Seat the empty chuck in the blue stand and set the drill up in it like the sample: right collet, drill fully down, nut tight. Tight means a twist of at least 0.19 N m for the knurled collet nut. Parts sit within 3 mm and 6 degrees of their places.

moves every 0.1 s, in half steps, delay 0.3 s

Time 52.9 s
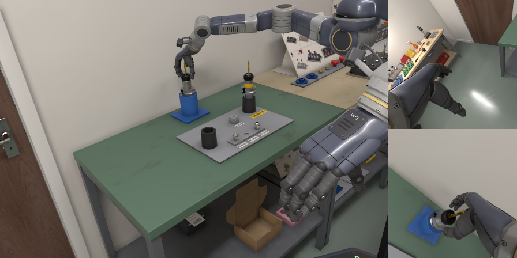C529 R479614583501600499419501558055t515511624i524581625m506581625r490540562l479539557e580563564 L539580344500600500597500523096t515512623i521394624m504394625r487393622l472396602e601595335

R502498499501426502500t500506500i500496500m500497500l501500500
R503500498500446500500t501518497i499491499m500491498r500501498l500501498
R502500496500472500500t503533490i498483496m500484495r500500497l501500497
R501498497501500502500t503538486i498483495m499483494r500500497l501500497e498494501
R500498500501526502500m499486495r500500497l501500498
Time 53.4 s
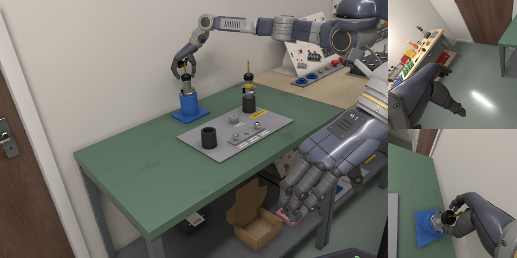C529 R478614583500600500400500491041t516519624i524575625m506575625r490540566l479539559e575570561 L539580344500600500597500523096t515512623i521394624m504394625r487393622l472396602e601595335

R500496500502552499500t503538485i499481495m499483494r500500497l500500498
R499496503502572499500t503537486m500483495r500500497l500500498
R499498503501580502500t503534487i498483496m500485495r500500497l500500498e517464509
R501498502501582502500t502530490i498487497m500487496r500501497l500501498e497468499
R501498502503582501500t502525492i498490497m500490497l500501498e478494490
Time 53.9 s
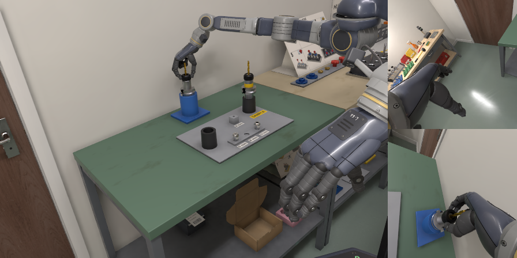C529 R479614583501600499401501511033t516523624i524571625m505571624r490540561l479539555e580568564 L539580343500600500597500523096t515512623i521394624m504394625r487393622l472396602e601595335

R501498502503590501500t501520494i499492498m500492498l500501498
R503498501502604499500t501518496i499493499m500494499r500501499
R503498501502606499500t502518496l500501499
R503498501503598501500t502521495m500492498r499501499
R503498501503584501500t502513498i499495499m500495499r500501500
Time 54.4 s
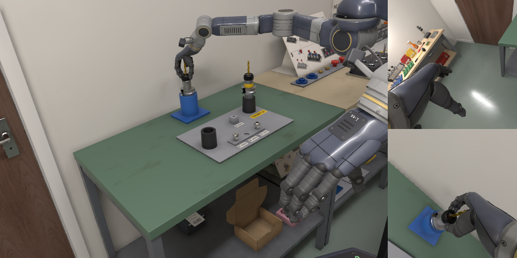C529 R479614583500600499439501580034t515521624i524570625m506570624r490541557l478541552e572563560 L539580343500600500597500523096t515512623i521394624m504394625r487393622l472396602e601595334

R505498501502558499500t501502500i500499500m500499500r500499500l500499500
R505498501502530499500t501499500i500502500m500501500
R503498501503500501500t501498500i500503500m500503500
R503498501503468501500t500497500i500504500m500504500e532494532
R504498502502432499500t500494500i500506500m500506500r500500502l501500501
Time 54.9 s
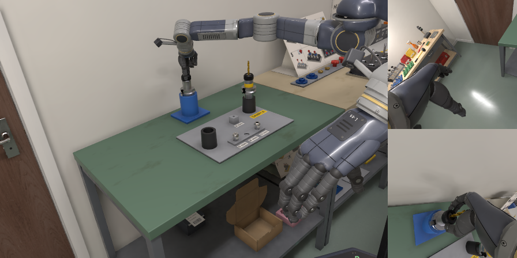C529 R479614583500600499508501600036t515520625i524571625m506571625r490541557l478541551e556563545 L538581343500600500597500523096t515512623i521394624m504394625r487393622l472396602e601595334

R504498502500406500500t500493500i500507500m500507500l501500503
R503498501498394501500r500500505l500499503e588514560
R499496498499394503500t500498500l500499505e573512546
R499496498499404503500i500501500m500501500
R499496498501412502500r500500502l501500504e531524514
